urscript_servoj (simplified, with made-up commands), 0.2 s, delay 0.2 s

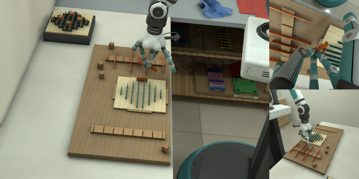R joints -8 31 121 1 25 -59, 510 70 93, 5 2 -100, 40 92 4, 1, tips 0 -8 147, 100 -33 139, 7 6 148, -6 6 151, -100 -32 139. Torso joints 710. Camera 292 1443 1068, 15 -77 -63, -97 -25 7
servoj([-0.1469, 0.5325, 2.1123, 0.0235, 0.4396, -1.0330])
rq_move(254)
set_thumb([0.000, -0.008, 0.147])
set_index([0.100, -0.033, 0.139])
set_middle([0.007, 0.006, 0.148])
set_ring([-0.006, 0.006, 0.151])
set_little([-0.100, -0.032, 0.139])
set_torso([0.710])

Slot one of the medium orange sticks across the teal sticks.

servoj([-0.2546, 0.5610, 2.0736, 0.0768, 0.4252, -1.4656])
rq_move(255)
set_thumb([0.000, -0.002, 0.144])
set_middle([0.001, 0.001, 0.145])
set_ring([0.001, 0.000, 0.147])
set_little([-0.099, -0.032, 0.139])
